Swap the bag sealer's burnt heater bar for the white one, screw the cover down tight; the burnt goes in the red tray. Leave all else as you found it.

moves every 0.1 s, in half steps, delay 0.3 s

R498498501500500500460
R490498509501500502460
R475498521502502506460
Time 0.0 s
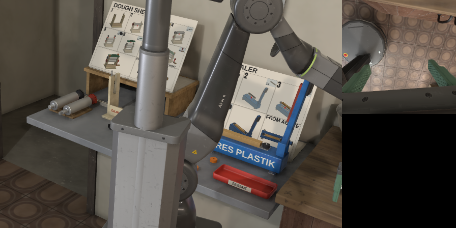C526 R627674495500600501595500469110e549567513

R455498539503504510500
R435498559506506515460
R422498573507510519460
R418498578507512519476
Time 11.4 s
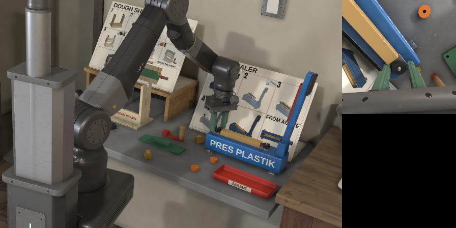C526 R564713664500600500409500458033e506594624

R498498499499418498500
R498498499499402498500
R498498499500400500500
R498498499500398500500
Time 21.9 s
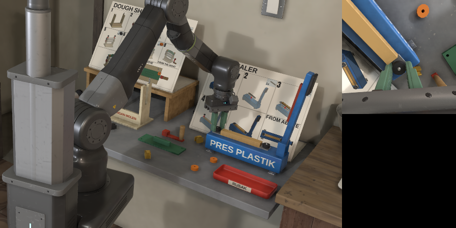C526 R564713664500600499410500457025e506594624

R498498499500398500500
R498498499500400500500
R498498499500406500514
R498498499500438500507
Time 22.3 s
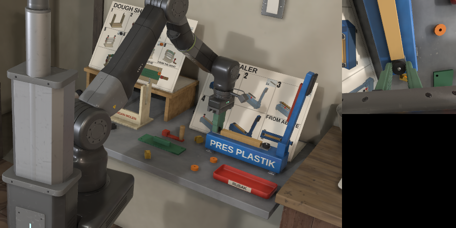C526 R564713664500600500458500409025e506594624

R498498499500474500500
hold
R498498499500506500500
R499498496500544500500
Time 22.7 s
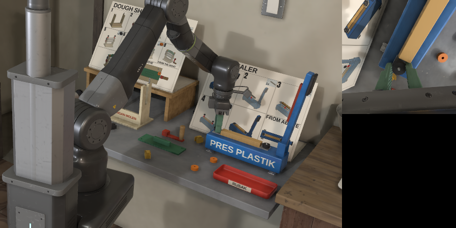C526 R564713665501600500504500400025e506594624

R499496498500582500500
R500498500500598500500
R498498501500600500500
R498498499500602500500
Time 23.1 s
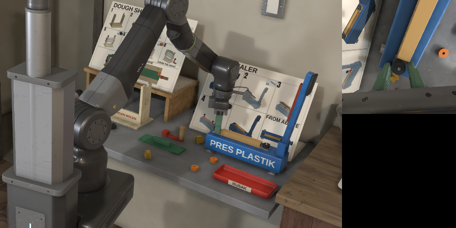C526 R564713664500600500472500404032e506594624

R498498499500596500481
R498498499500562500500
R496498499499524498500
R498498499499506498500
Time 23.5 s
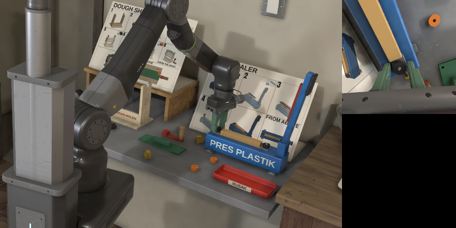C526 R564713664500600499419499442032e506594624

R498498501502494499500
R498498501502456499500
R498498501500418500500
R498498501500402500500
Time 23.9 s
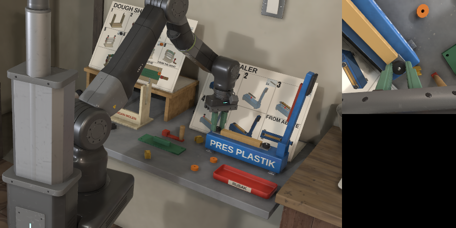C526 R564713664500600499409500459024e506594624

R500498500500398500500
R500498500500398500500
R500498500500406500515
R500498500500438500509
